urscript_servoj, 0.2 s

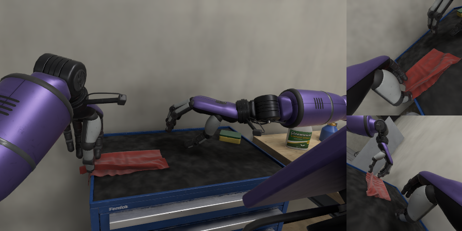R joints 91 16 -91 97 -152 27 -119, 794 259 71, 33 52 -79, 42 67 62, 70, tips 26 33 218, 37 130 219, 7 130 219, -22 131 213, -48 135 191. L joints 41 64 -12 113 65 -87 20, 723 587 41, 0 0 -100, -99 12 0, 50, tips 26 -44 218, 37 -120 219, 7 -120 219, -22 -121 213, -49 -124 191. Torso joints 391. Camera 12 541 431, 90 -29 -32, -29 -96 5
servoj([1.5829, 0.2855, -1.5799, 1.6961, -2.6596, 0.4658, -2.0824]) # right
rq_move(148) # right
set_thumb([0.026, 0.033, 0.218]) # right
set_index([0.037, 0.130, 0.219]) # right
set_middle([0.007, 0.130, 0.219]) # right
set_ring([-0.022, 0.131, 0.213]) # right
set_little([-0.048, 0.135, 0.191]) # right
servoj([0.7113, 1.1201, -0.2051, 1.9699, 1.1346, -1.5205, 0.3459]) # left
rq_move(179) # left
set_thumb([0.026, -0.044, 0.218]) # left
set_index([0.037, -0.120, 0.219]) # left
set_middle([0.007, -0.120, 0.219]) # left
set_ring([-0.022, -0.121, 0.213]) # left
set_little([-0.049, -0.124, 0.191]) # left
set_torso([0.391])

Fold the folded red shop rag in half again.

set_thumb([0.026, 0.034, 0.218]) # right
set_middle([0.007, 0.129, 0.219]) # right
set_little([-0.048, 0.134, 0.191]) # right
servoj([0.7271, 1.1186, -0.2068, 1.9679, 1.1379, -1.5306, 0.3463]) # left
set_index([0.036, -0.120, 0.220]) # left
set_middle([0.007, -0.121, 0.219]) # left
set_little([-0.049, -0.125, 0.191]) # left
